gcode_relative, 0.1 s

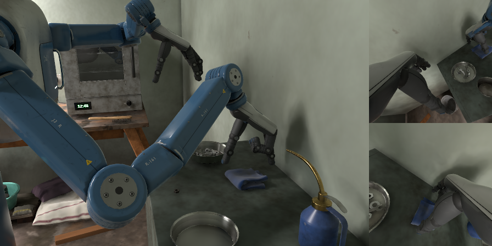R 770 -198 67, -12 1 -99, 99 -3 -12, 91, tips 21 -10 177, 22 143 178, 8 62 106, -14 57 94, -30 55 85. L 601 114 286, 0 0 -100, -100 0 0, 136, tips 21 15 175, 30 -149 177, 6 -149 178, -18 -150 173, -40 -147 146. Camera 406 -1038 471, 18 94 -30, 98 -19 -2

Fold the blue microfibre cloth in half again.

T1 G91 G1 X0.0 Y0.0 Z0.0 A0.2 B0.5 C0.0 S77.5
T1 M100 (thumb) 0.2 3.4 0.1
T1 M100 (index) 0.1 -2.9 -0.2
